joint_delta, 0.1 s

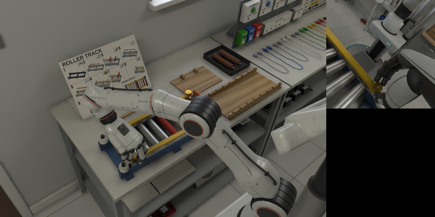R joints -25 43 67 -47 136 136, 549 220 113, 0 0 -100, -95 -30 0, 22, tips 17 44 176, 34 87 177, 8 89 176, -15 61 79, -32 59 72. Torso joints 455. Base. Camera -126 562 1106, 58 -42 -70, -59 -81 0

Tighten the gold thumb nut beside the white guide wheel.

R466489521429487381499t503500500i499502501m500500500r500498507l501498506 B500500500
